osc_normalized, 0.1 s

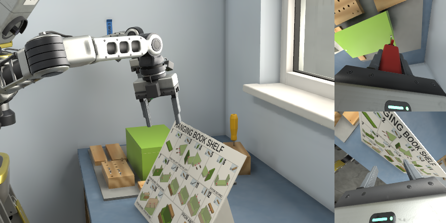R 484 -331 307, 17 1 -98, 86 -49 15, 72. L 563 273 299, 16 -7 -98, 51 86 2, 42. Base. Camera 186 -1546 613, 24 95 -22, 97 -25 -3

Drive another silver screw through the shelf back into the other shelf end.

[0.000, 0.000, 0.000, 0.000, 0.000, 0.000, -0.30, 0.000, 0.000, 0.000, 0.000, 0.000, 0.000, 0.43, 0.000, 0.000, 0.000]
